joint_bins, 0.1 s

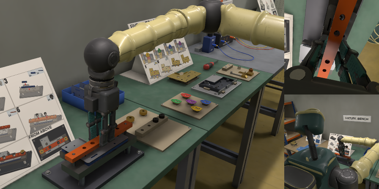R joints 92 17 84 101 91 85 -2, 667 134 116, 0 0 -100, -100 7 0, 28. Torso joints 629. Camera 186 718 594, 47 -77 -42, -84 -54 5

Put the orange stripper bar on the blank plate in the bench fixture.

127 128 127 128 127 127 128 0 128
